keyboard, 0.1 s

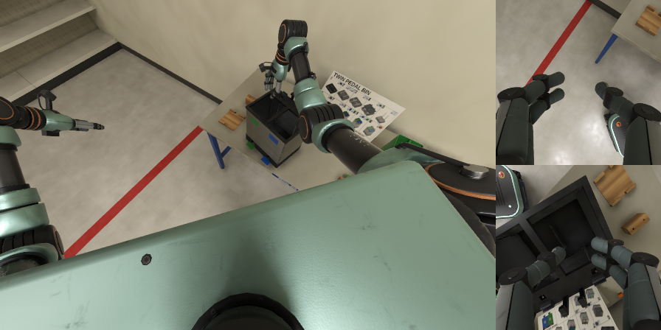R 104 535 608, -16 99 5, -25 -9 96, 32, tips 0 -25 145, 12 24 146, -12 24 146. L -555 475 367, 3 86 51, 100 1 -9, 38, tips 0 30 146, 12 -25 147, -12 -25 147. Base. Camera 909, 0 91 42, 100 0 0

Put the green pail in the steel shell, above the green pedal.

R> a10 r2 w3 e3 j1 L> d6 f2 w11 q4 x7 thumb 0 -2 0 middle 0 -1 0
